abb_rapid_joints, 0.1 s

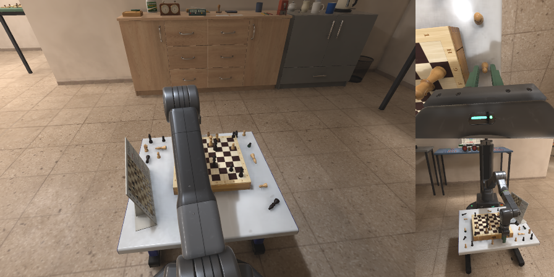R joints -12 70 36 0 74 96, 779 86 428, 0 0 -100, 99 10 0, 25. Torso joints 20. Base. Camera -81 1 1075, 79 1 -61, 1 -100 0
MoveAbsJ [-12.0,69.6,35.9,0.0,74.4,96.1], vmax, fine, tool0;
g_MoveTo 25.4;
Set_torso [20.4];
Set_base [0.0,0.0,0.0];

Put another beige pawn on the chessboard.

MoveAbsJ [-12.0,69.7,35.9,0.0,74.2,96.2], vmax, fine, tool0;
Set_base [-0.1,-0.1,0.0];
